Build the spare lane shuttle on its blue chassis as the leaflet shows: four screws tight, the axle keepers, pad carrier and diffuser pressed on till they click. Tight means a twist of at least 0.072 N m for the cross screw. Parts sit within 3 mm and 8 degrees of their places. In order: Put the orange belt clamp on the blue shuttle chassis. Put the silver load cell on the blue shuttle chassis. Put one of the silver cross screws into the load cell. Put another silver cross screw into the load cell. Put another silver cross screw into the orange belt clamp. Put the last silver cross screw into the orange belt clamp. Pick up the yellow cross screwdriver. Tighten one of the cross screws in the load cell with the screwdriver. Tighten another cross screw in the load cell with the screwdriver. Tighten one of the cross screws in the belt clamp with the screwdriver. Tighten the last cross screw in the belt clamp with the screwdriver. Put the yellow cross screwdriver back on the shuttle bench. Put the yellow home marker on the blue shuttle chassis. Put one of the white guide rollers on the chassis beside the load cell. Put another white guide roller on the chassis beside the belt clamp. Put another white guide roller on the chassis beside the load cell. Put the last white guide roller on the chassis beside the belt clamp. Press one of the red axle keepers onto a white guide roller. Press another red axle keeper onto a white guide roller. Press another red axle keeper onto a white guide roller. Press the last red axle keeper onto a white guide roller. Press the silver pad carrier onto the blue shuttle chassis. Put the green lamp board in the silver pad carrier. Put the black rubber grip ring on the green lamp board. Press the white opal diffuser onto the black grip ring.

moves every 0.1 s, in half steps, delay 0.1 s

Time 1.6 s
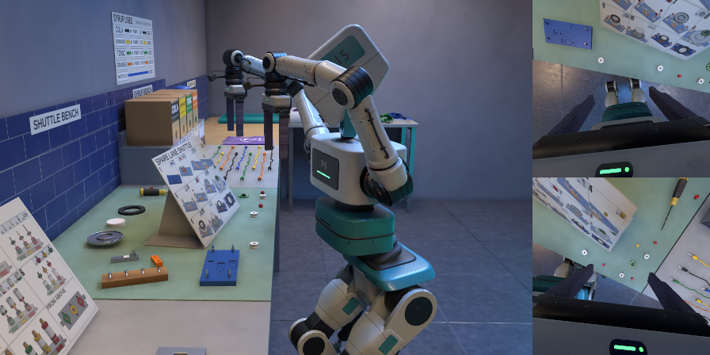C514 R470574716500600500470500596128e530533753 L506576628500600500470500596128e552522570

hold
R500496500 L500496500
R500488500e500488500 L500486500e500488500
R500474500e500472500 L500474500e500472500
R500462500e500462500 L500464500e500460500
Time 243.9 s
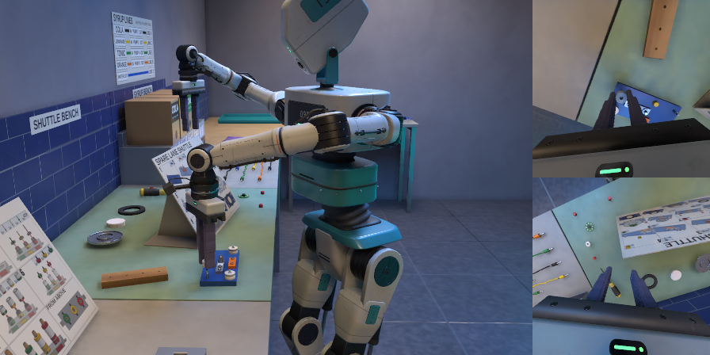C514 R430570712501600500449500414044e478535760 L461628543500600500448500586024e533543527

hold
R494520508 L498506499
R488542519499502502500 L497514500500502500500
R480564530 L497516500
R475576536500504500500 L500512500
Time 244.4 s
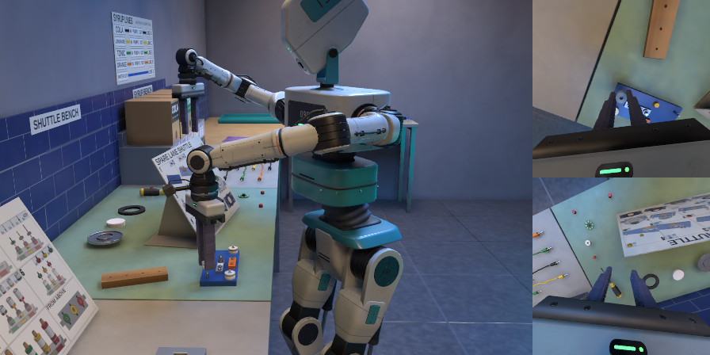C514 R429574714500600500448500415044e478540761 L461629543500600500449500586024e532544528

R475584539 L500512500
R476588542500504500500e516552512 L500516500
R480588543e526536515 L500518500e499502502
R492588544502504501500e532528517 L500516500e499508502
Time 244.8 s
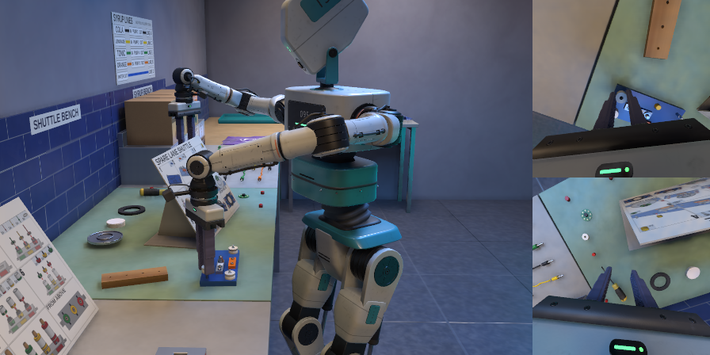C514 R423592723501600499446500416044e480552763 L461632543500600500449500586024e532545528

R516580542500504503500e549538522 L500516500
R541572542500504503500e562540525 L500514500
R564562539502504501500e576536525 L500508500
R578554537e587532524
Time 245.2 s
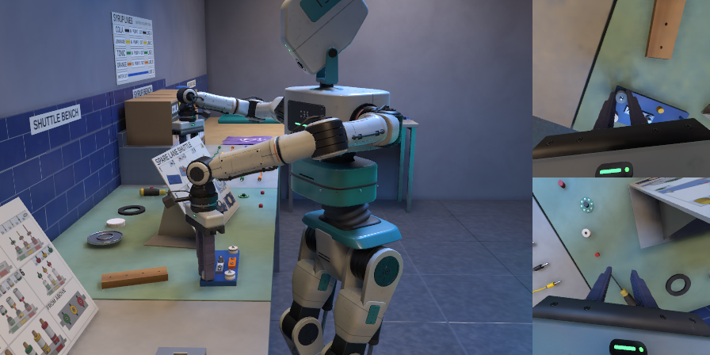C514 R426610732500600499443499418044e491560768 L461636543500600500449500586024e531547528

R580550534500504500500e591522519
R580550534e593520513
R579550532500504500500e592522505
R574546531500504500500e591522499
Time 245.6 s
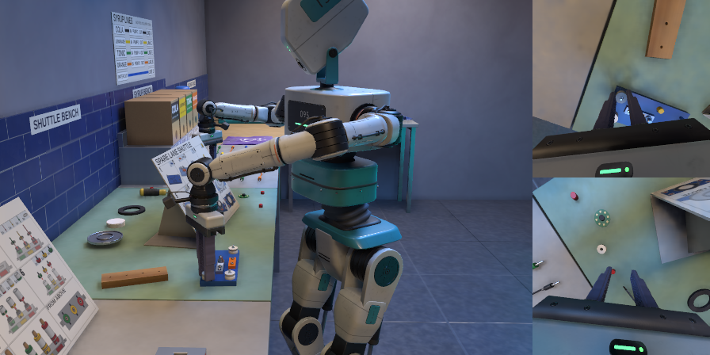C514 R444622740500600500441500419044e511566772 L461636543500600500449500586024e531547528

R563538526e575518494
R547528518
R524516508 L500502500
R508506503
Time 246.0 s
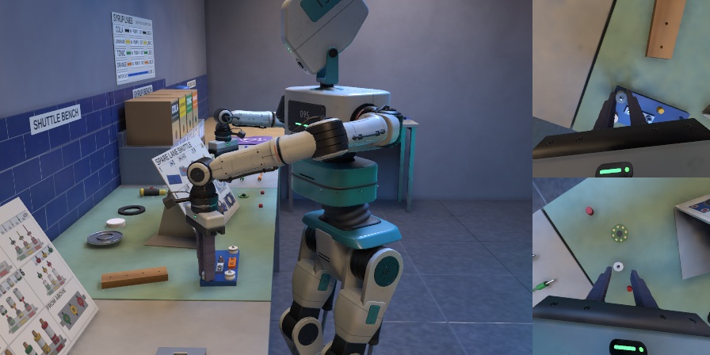C514 R457630746499600500440499420044e528570771 L461636543500600500449500586024e531547528

hold
hold
R498500499500502500500 L500502500500500500510
hold
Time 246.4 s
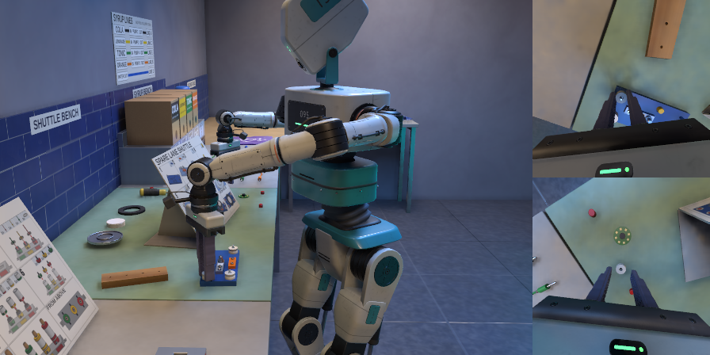C514 R458631746499600500440499420044e529570771 L461636543500600500449500586024e532547528

hold
hold
hold
hold
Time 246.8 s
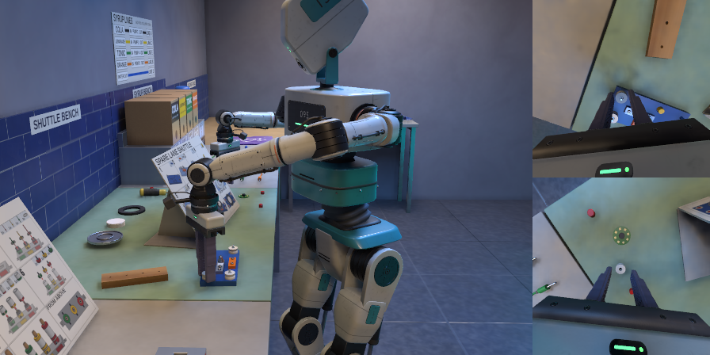C514 R458631746499600500439499421044e529570771 L461636543500600500449500586034e532547528

R502502501 L500496500
R502512501 L500476500
R502524501 L500456500
R502526501 L501450498
R500524500 L505454496
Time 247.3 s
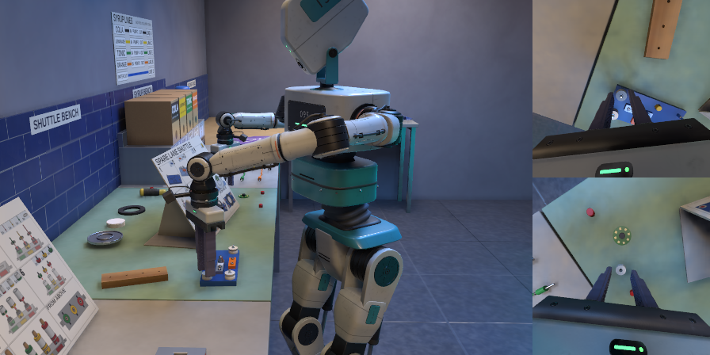C514 R458633746499600500439499421044e529570771 L461632543500600500449500586034e532545528

R500522500e500508497 L521458486500494500500
R500518500501500498460 L537462475500490500500
R500512500500500500460 L542476472500488500500
R500508500500500500460 L535492474501486498500
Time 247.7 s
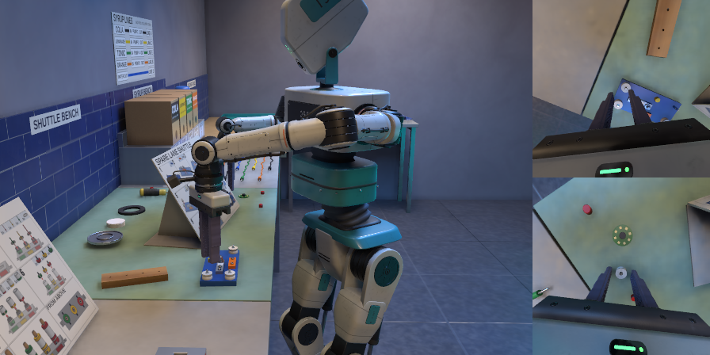C514 R458638746500600500439500421044e529571771 L465622540499600500446500584034e538540525

R500506500500500500470 L521500486501490498500
R500504500
L500500500
hold
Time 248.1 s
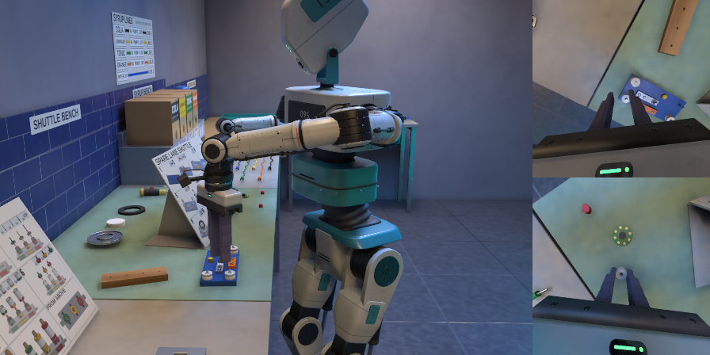C514 R458639746500600500439500421025e529570771 L470621537500600500440500580034e543540522

hold
hold
R500480500
R500454497e497498500
R501426486e491482506
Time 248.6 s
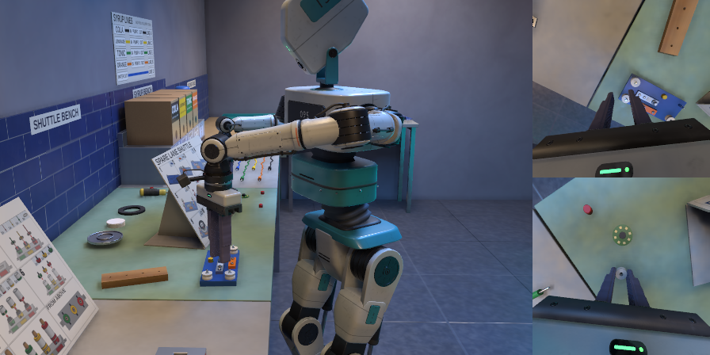C514 R458636746500600500439500421025e529570771 L470621537500600500440500580034e543540522

R502412474e485452513
R504410458e472442514
R502414444e463442512
R503418437498498499500e458440508
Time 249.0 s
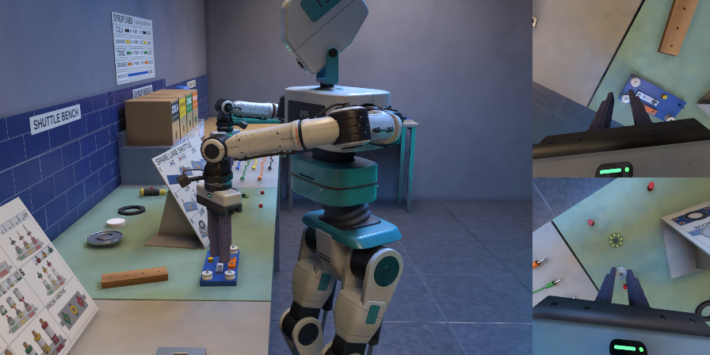C514 R459617739499600500439500421025e526562773 L470621537500600500440500580034e543540522

R505420431e445454503
R503422427e433474499 Le499494502
R503428424e419488494
R500438417e404484487
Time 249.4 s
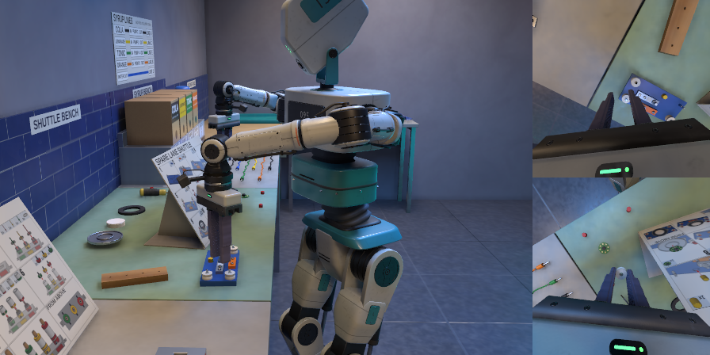C514 R459600724499600500440500420025e515553774 L470621537500600500440500580034e543539522

R499454409e394486477
R501478400500498497500
R499500396
R501516397
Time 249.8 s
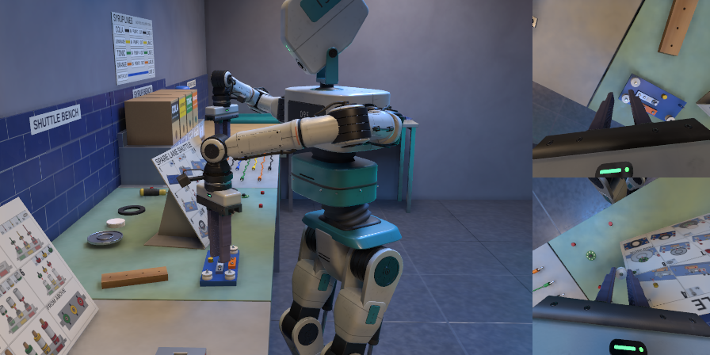C514 R459592704500600501441501420025e492550769 L470621537500600500440500580034e543539522

R501524397
R501526397497498500500
R501526397
R502526398e420494416
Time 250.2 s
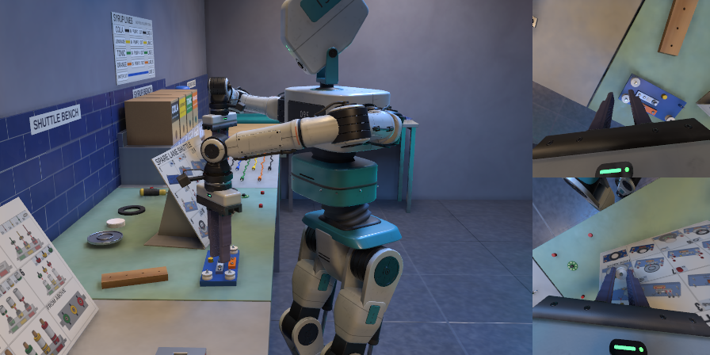C514 R459597682500600501441501419025e470548756 L470621537500600500440500580034e543539522

R502528398
R499526399
R501526397
R501526397
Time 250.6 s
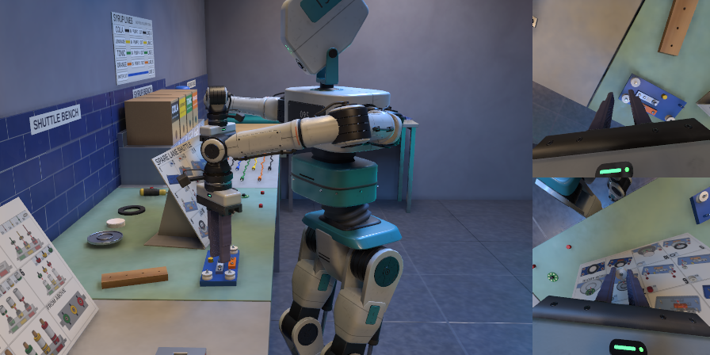C514 R460603659501600501441501419025e453548735 L470621537500600500440500580034e543539522

R499526399499498502500
R499526399
R499526399
R499528399
